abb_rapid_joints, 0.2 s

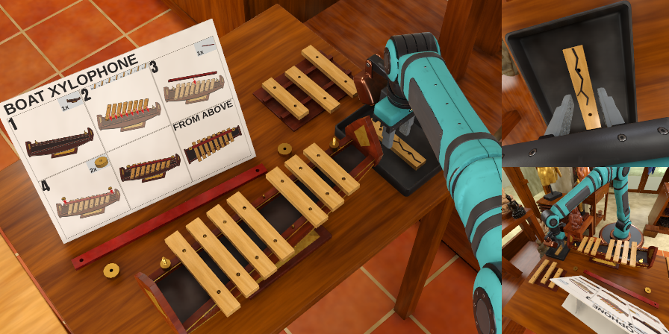R joints 24 19 91 0 70 -34, 765 -314 39, 0 0 -100, -17 99 0, 38. Camera 160 292 1140, 52 -24 -82, -49 -87 -5
MoveAbsJ [24.0,18.9,90.7,0.0,70.2,-33.6], vmax, fine, tool0;
g_MoveTo 38.1;

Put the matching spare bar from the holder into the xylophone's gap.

MoveAbsJ [23.5,18.8,85.7,0.0,75.4,-33.1], vmax, fine, tool0;
g_MoveTo 35.1;
